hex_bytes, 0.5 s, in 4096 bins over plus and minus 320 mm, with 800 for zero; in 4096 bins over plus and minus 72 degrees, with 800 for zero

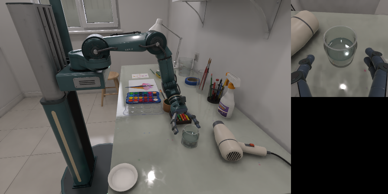R 170 437 500, 25 50 -83, -96 0 -29, 92, tips 0 -54 123, 10 53 124, -10 53 124. Camera 495, -1 49 87, 100 2 0

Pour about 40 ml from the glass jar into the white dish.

8188038B48008008002118007EB7F78008127F78008127F7
